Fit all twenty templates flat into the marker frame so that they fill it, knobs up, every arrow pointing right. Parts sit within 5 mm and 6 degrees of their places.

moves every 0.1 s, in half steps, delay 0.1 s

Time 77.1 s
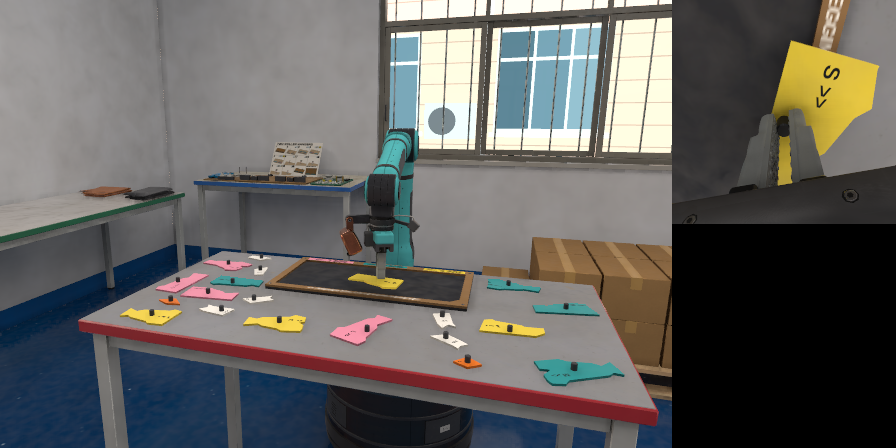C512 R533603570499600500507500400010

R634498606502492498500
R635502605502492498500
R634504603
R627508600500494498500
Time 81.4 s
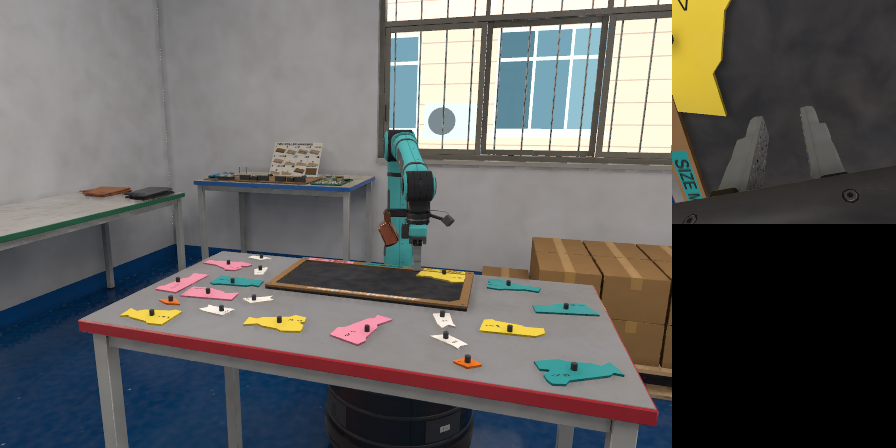C512 R555603587501600500481501402028

R347494393500558502500
R347496392499558503500
R346498391499558503500
R347498392499560503500
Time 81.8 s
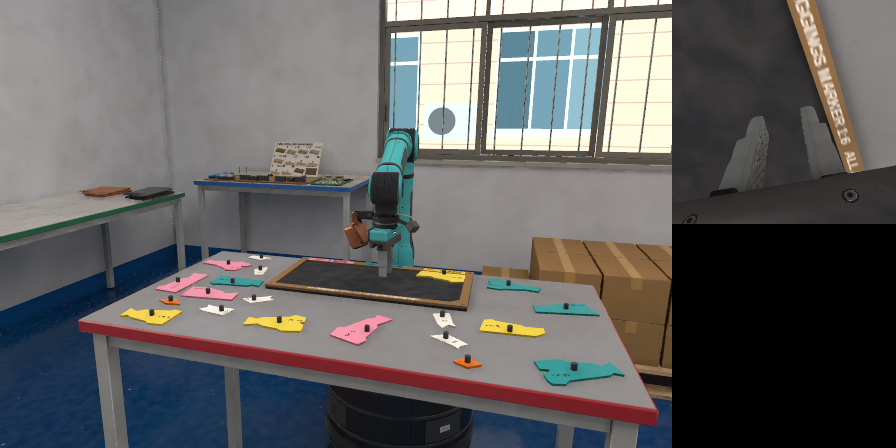C512 R531602569501600500451501413028

R347500390499560503500
R347502392500558503500
R348504391500558503500
R349506391500558503500
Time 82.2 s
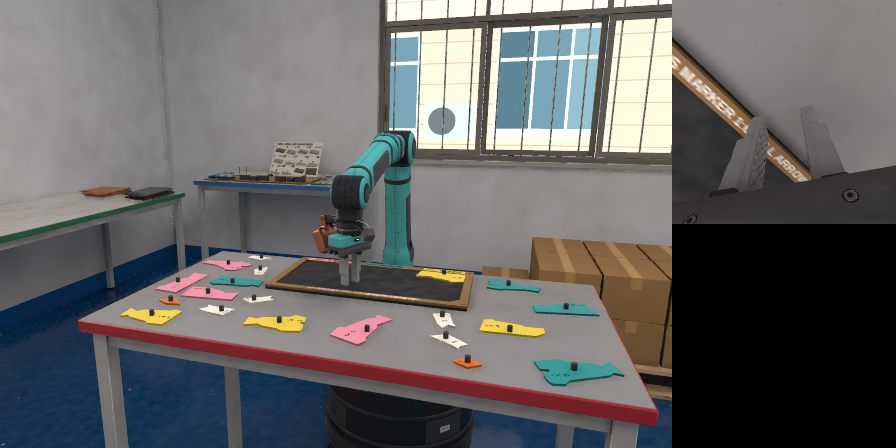C512 R507602552501600500425501433028

R349508391500558503500
R356510395499556502500
R366514404499552502500
R390514420499544502500
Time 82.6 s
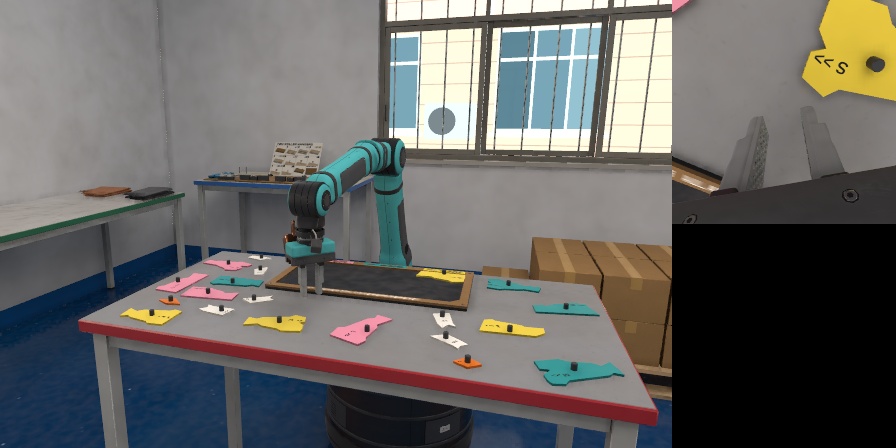C512 R483604535501600501408501460028

R413514438499534502500
R444512459499522502500
R465510476500514500500
R484508488
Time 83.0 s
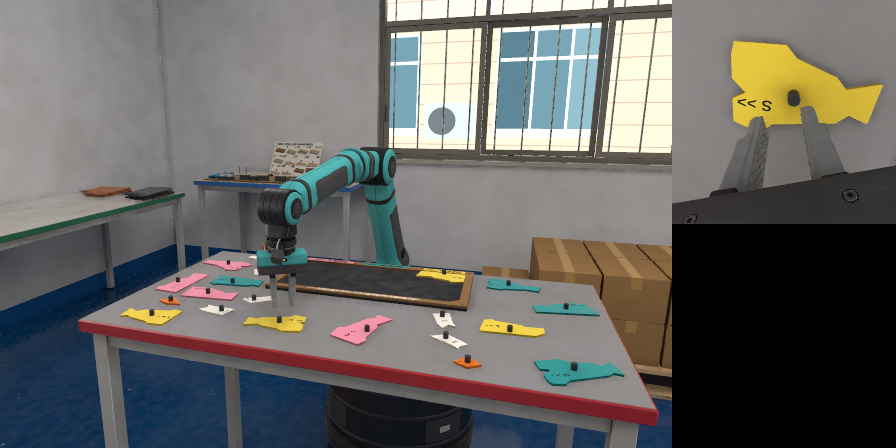C512 R469607525500600501402500478028

hold
hold
R502498500498500502500
hold
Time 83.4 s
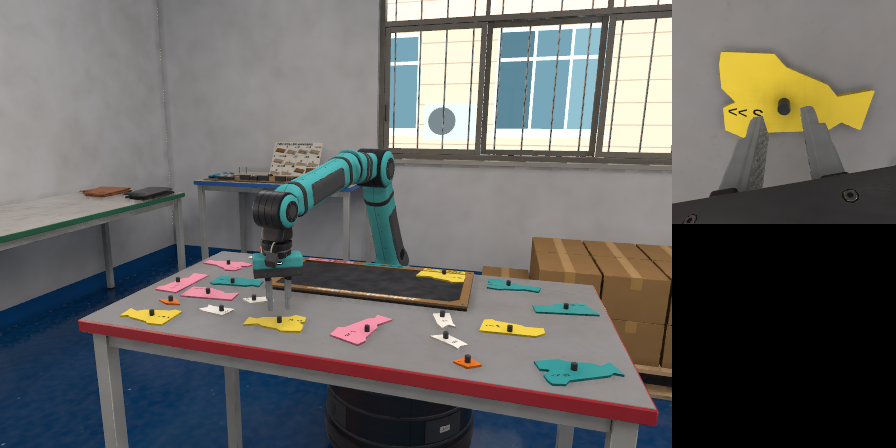C512 R468608524501600501402501480028

hold
R502496500500500500500
R502508500
R502528500
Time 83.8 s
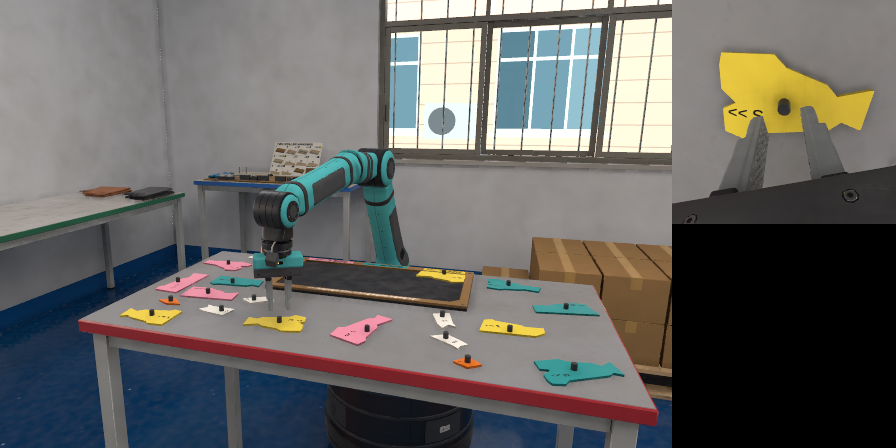C512 R468608523500600500402500480028

R502540500
R502540500
R502528500
R502514500
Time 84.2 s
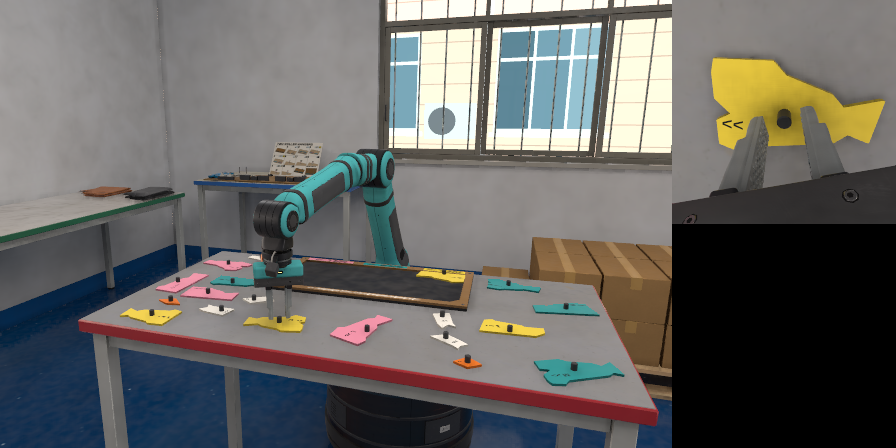C512 R468614523500600500402500480028

hold
hold
hold
hold
R502498502500500500472
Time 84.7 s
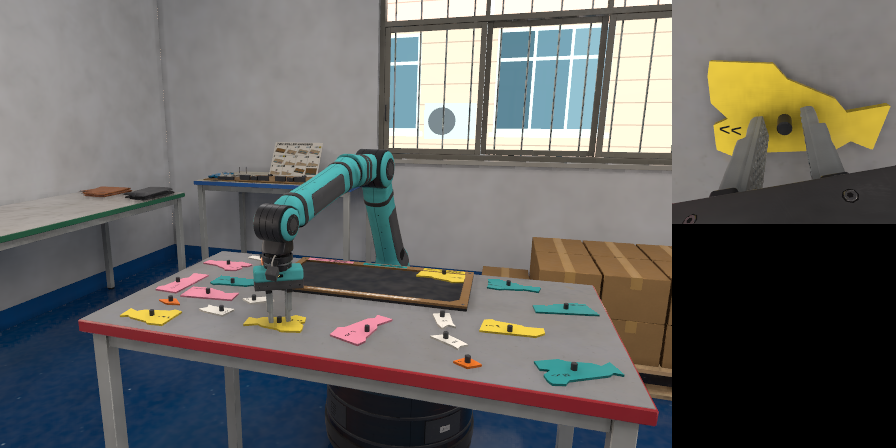C512 R468615523500600500402500480028

hold
hold
hold
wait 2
R502468500
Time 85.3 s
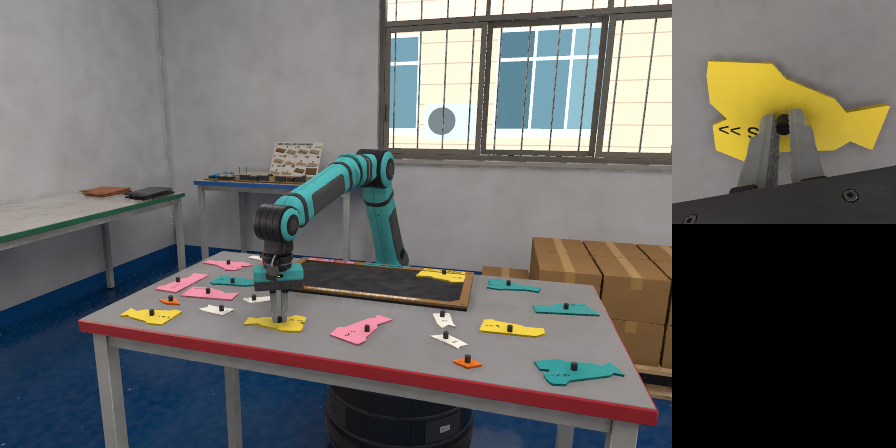C512 R468615523500600500402500480010

R504442503500498500500
R513436509500492500500
R529448518500478500500
R563466540500450500500
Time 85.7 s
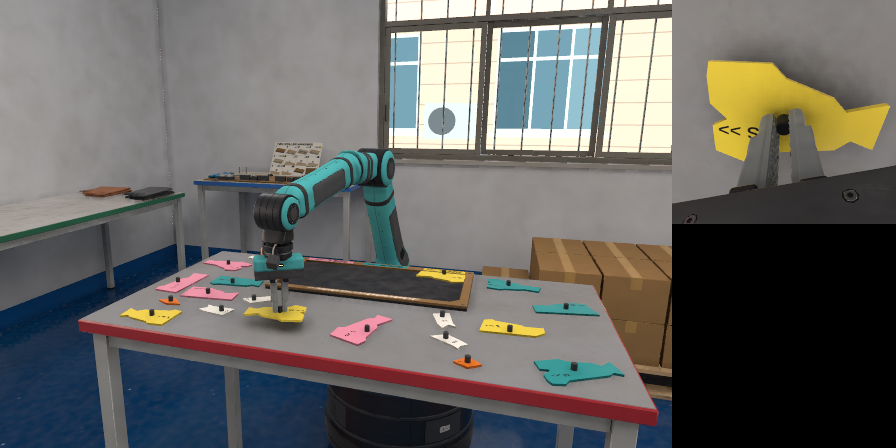C512 R469608524500600500403500478010

R596472561500422500500
R627474582500398500500
R642478593500384500500
R649484598500378500500
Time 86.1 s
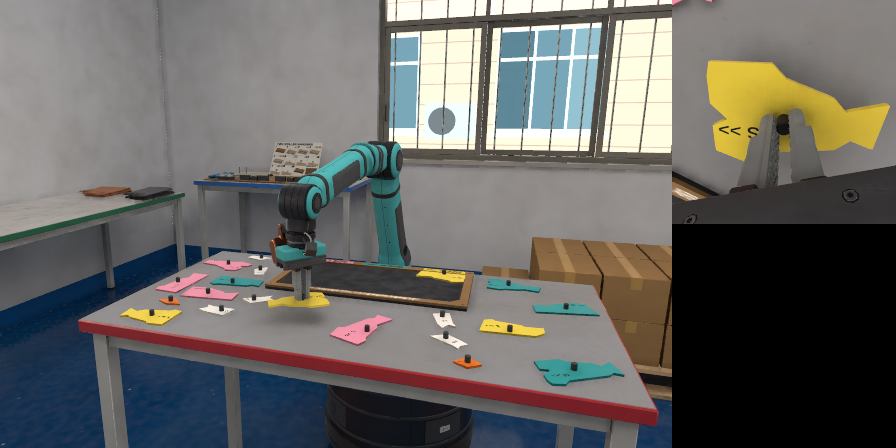C512 R483604533500600500421500439010

R652488600500376500500
R651492600499374498500
R653494600499374498500
R652496600499374498500
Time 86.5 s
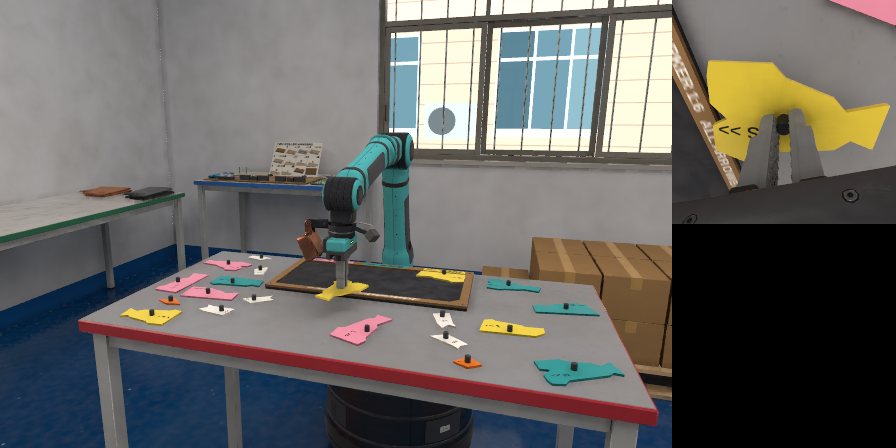C512 R508602549500600500478500403010

R651496601500374500500
R652498600500374498500
R650500600500374498500
R651504599501376498500
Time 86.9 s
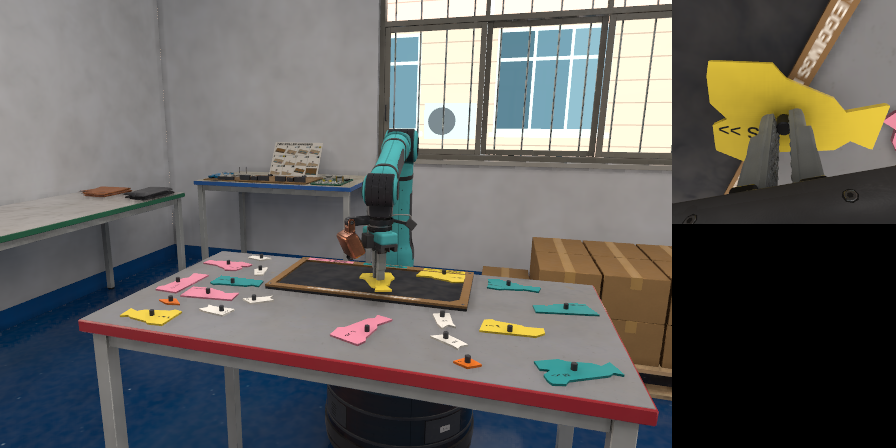C512 R532602564499600500546500411010

R651506599501376498500
R644508594501382499500
R633510587500390497500
R611512573501408497500
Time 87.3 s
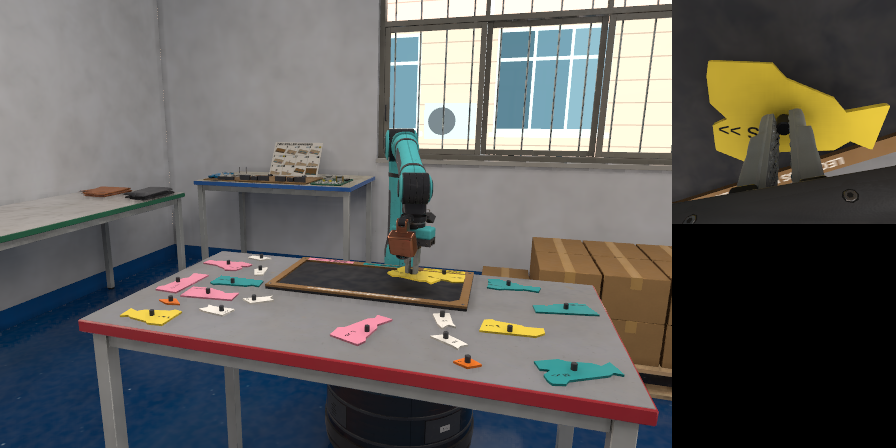C512 R556604580499600500592501460010

R588514558501426497500
R559512539500450498500
R537510525500470498500
R516506512
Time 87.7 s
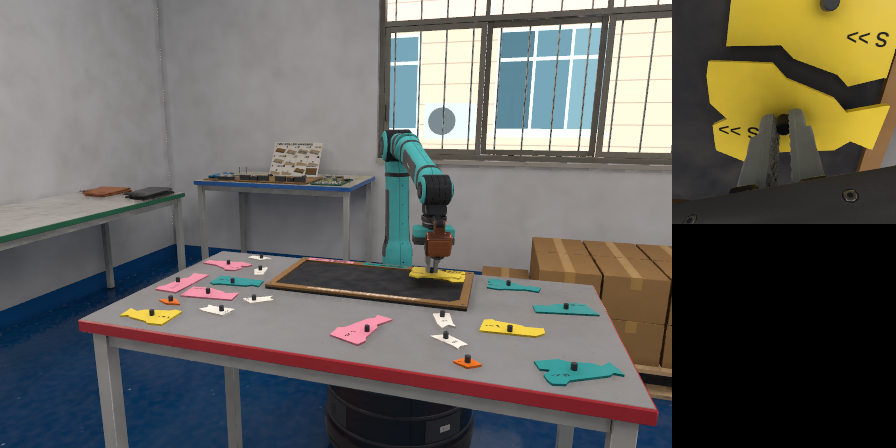C512 R569606589500600500600500500010

hold
R502500502
hold
hold
R500510502
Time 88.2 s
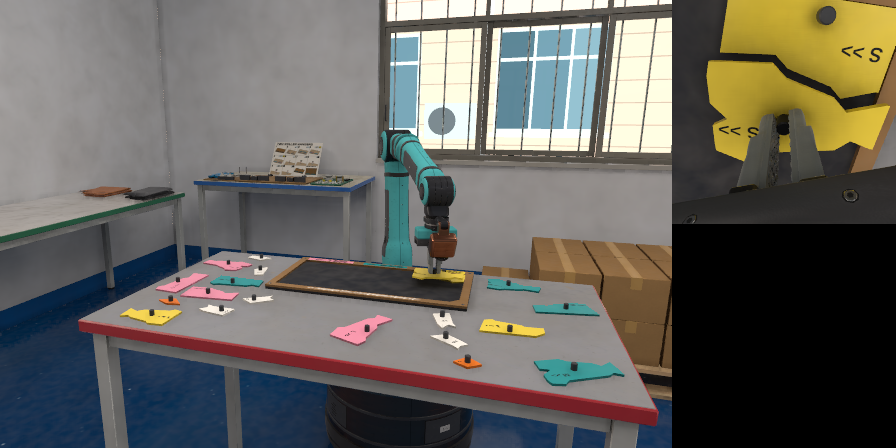C512 R571607590500600500600500503010

R500520502
R500526502
R500522500
R500518500
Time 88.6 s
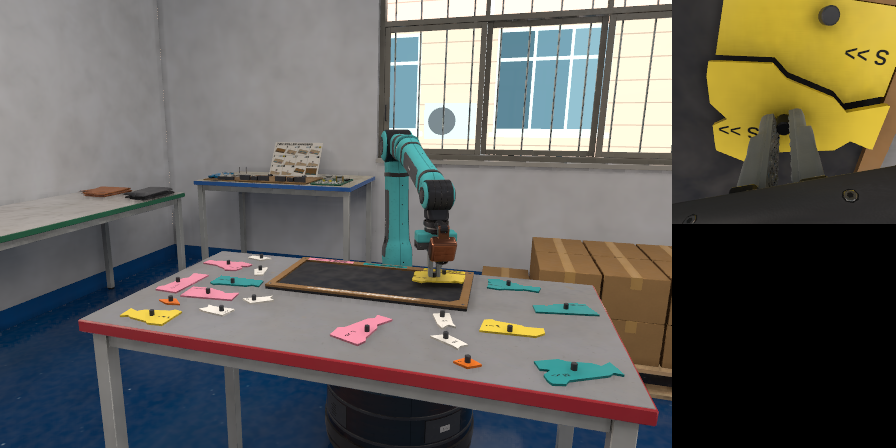C512 R571610590500600500600500503010

R500512502500498500500
R504508504
R506504504
R506500504
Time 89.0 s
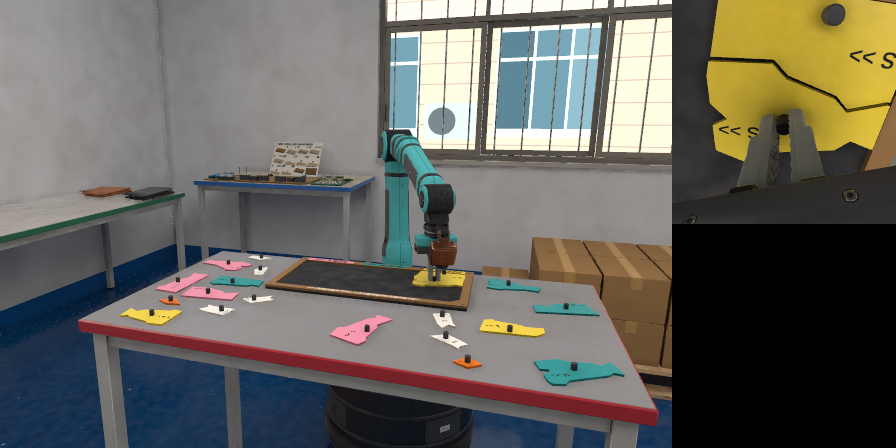C512 R571613590500600500600500504010

hold
hold
R502498502
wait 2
R502498502500500500518
hold
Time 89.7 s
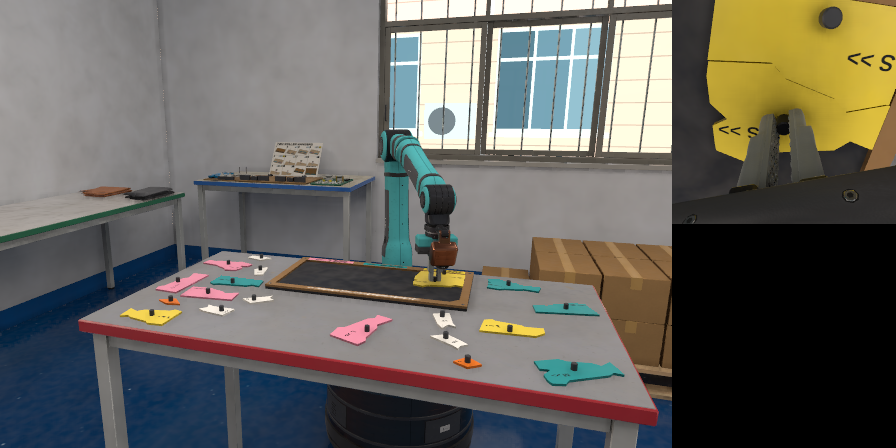C512 R571613590500600500600500504010

hold
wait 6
R498498500
hold
hold
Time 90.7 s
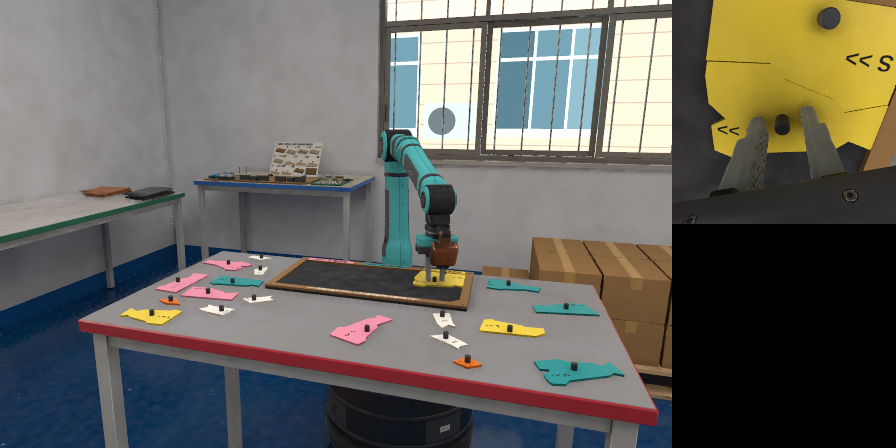C512 R572613590500600500600500504028

R500498502
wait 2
R500476502
R498458502
R488454500
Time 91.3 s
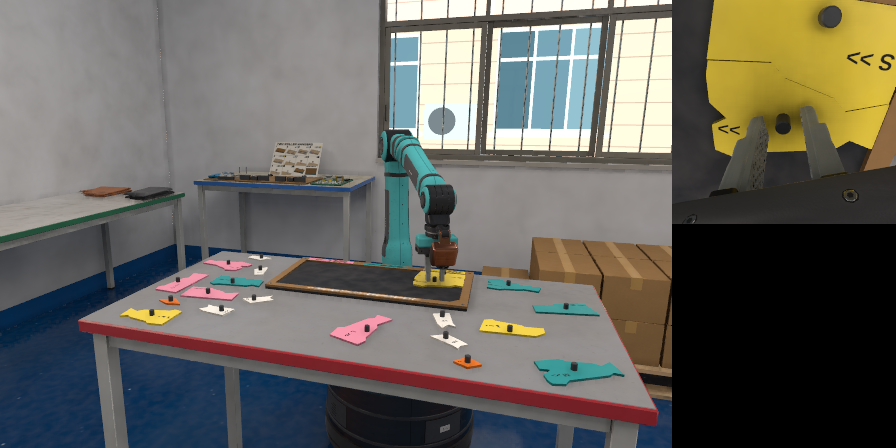C512 R572613590500600500600500504028

R470464493498500500500
R433474479
R395478468496500500500
R361482459
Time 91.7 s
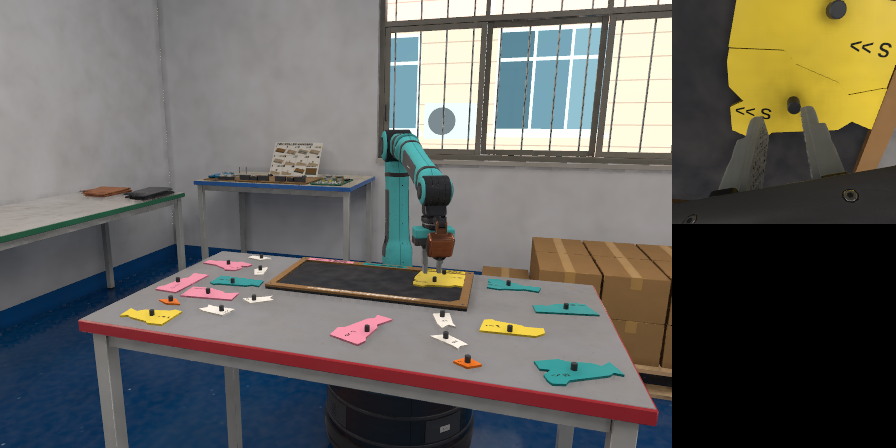C512 R568606589500600500600500504028

R342484454496500500500
R334486452496500502500
R330488452494500502500
R330488452
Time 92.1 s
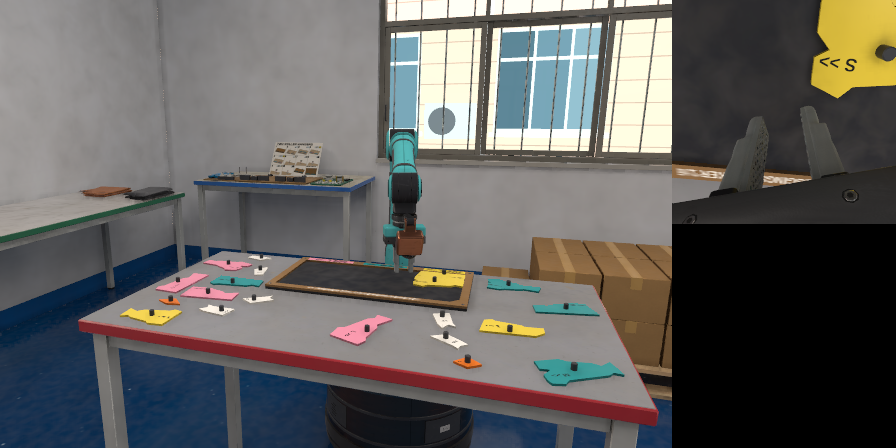C512 R545604581501600498600499504028

R328490452494500502500
R328492450
R328494449494500502500
R330496450
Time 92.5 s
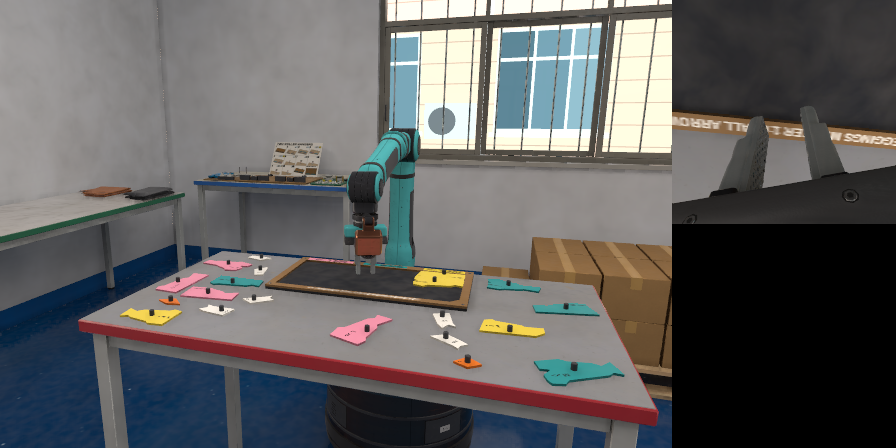C512 R518602573501600495600499504028

R330496450494502502500
R330498450
R330498450496500502500
R329500451496500502500
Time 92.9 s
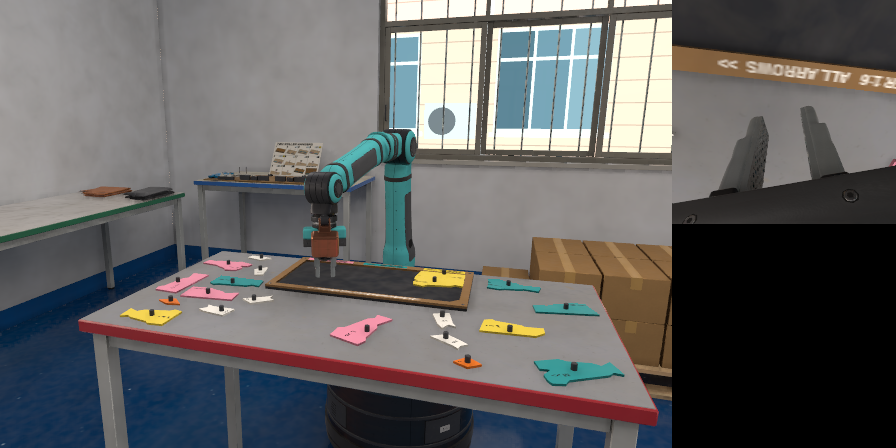C512 R490602565502600492600499503028

R329500449494500502500
R330500448
R332500449494500502500
R331502449
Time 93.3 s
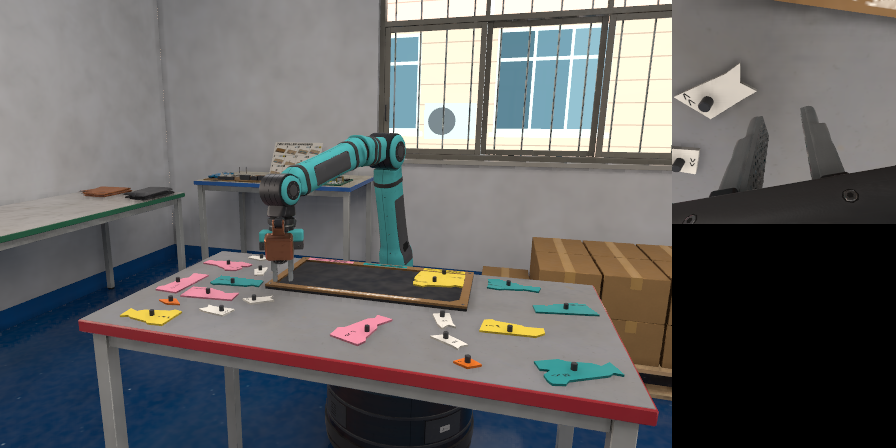C512 R463602557502599490600499503028

R331502449494500502500
R332504449
R332504449494500502500
R333506449
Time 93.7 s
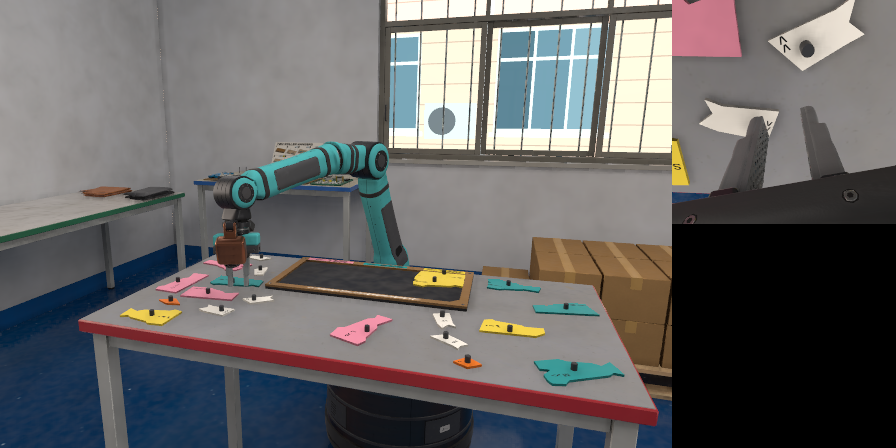C512 R436603548502599488600499503028

R335508451494500502500
R341510453
R353510455496500502500
R377512462496502502500
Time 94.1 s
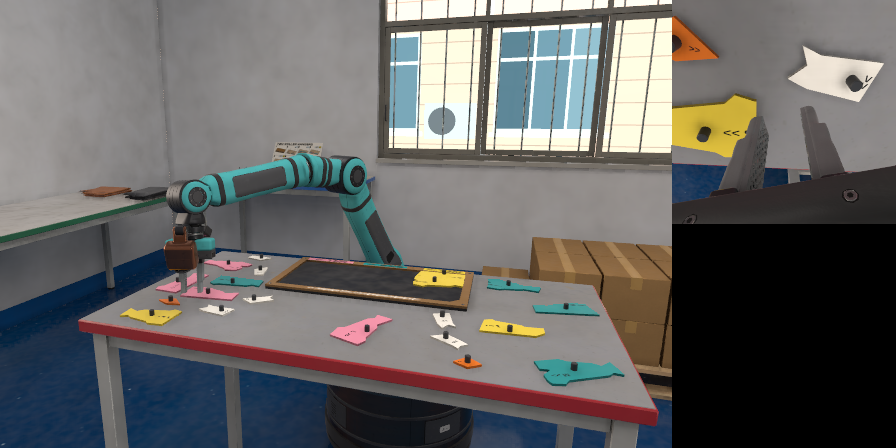C512 R409604540502599485600499503028

R405512469
R437510480
R464506489498500502500
R484504496
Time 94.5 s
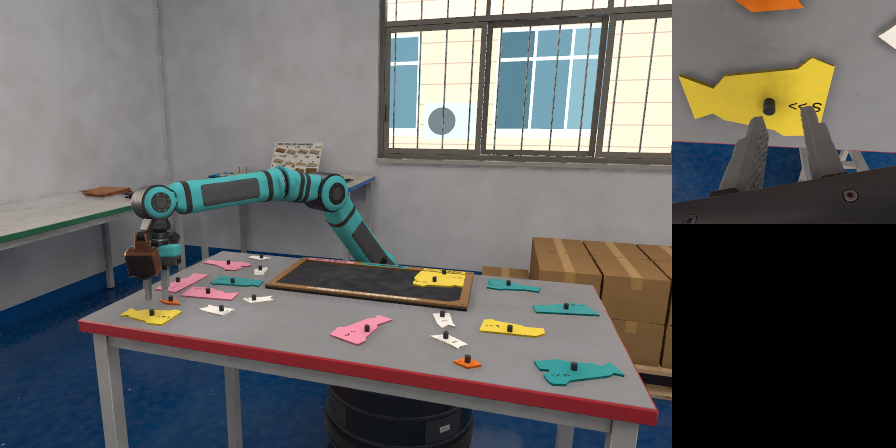C512 R391606535501599483600499502028

hold
hold
hold
hold
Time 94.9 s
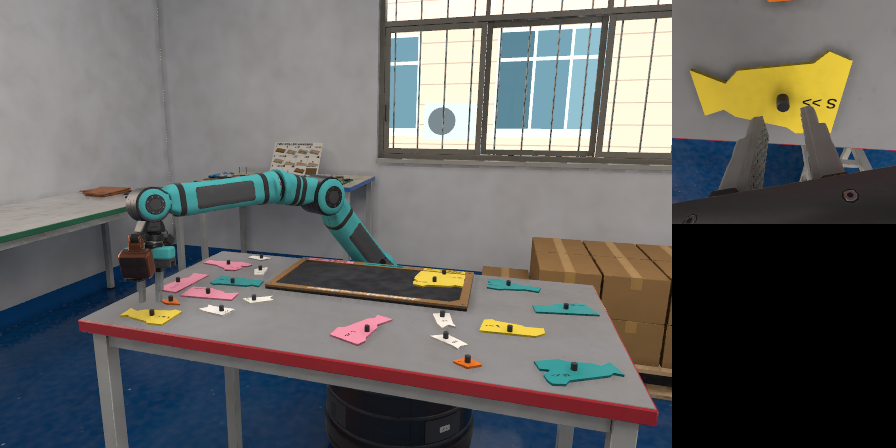C512 R389607534501599483600500503028

hold
hold
R504496500
R506494500
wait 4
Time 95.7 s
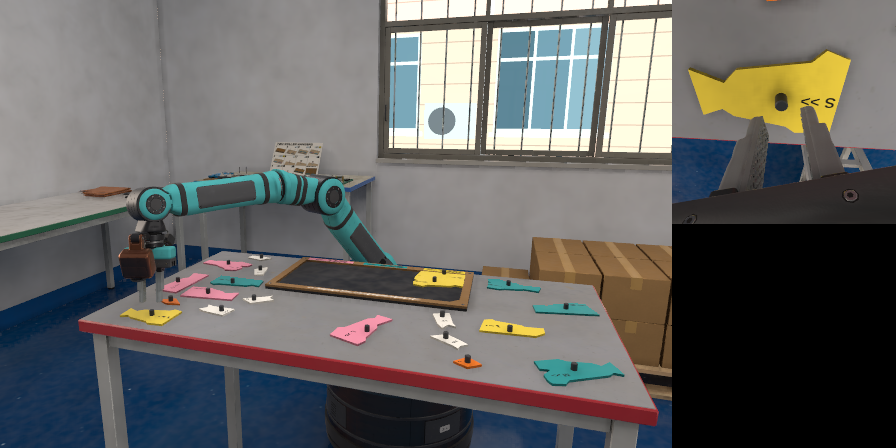C512 R389607534501599483600500503028

R502518502
R500538500
R500546500
R500538500
R502520502
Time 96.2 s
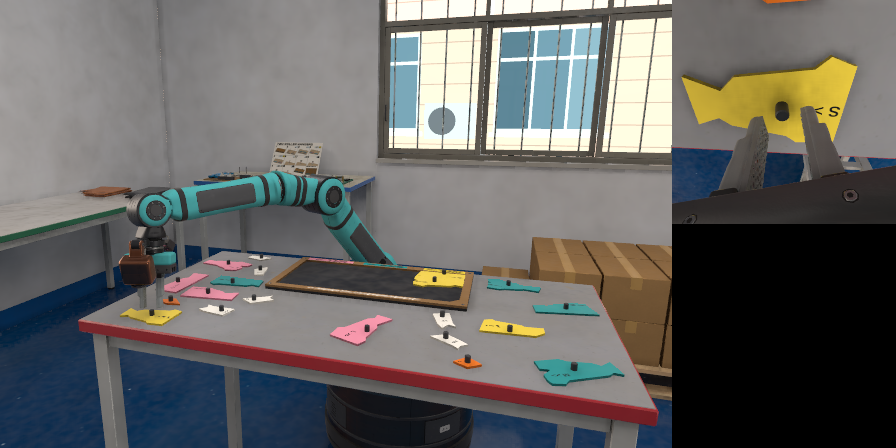C512 R389612534501599483600500503028

hold
hold
hold
R504498502500500500472
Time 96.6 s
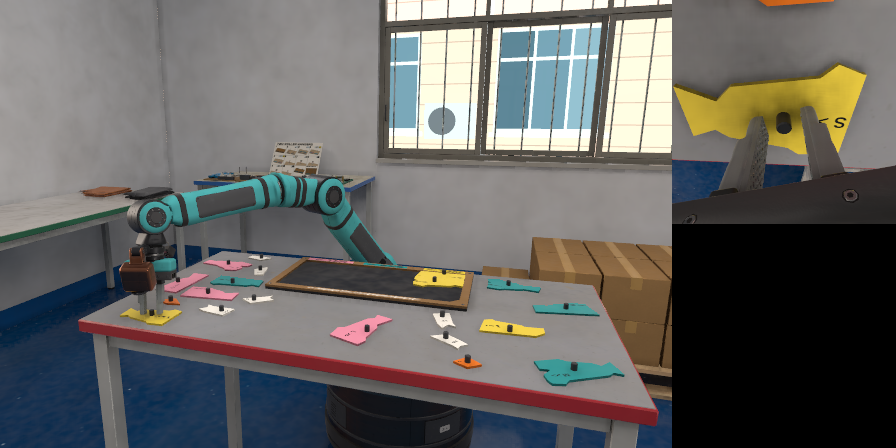C512 R389615534501599483600500503028

hold
hold
R502496500
hold
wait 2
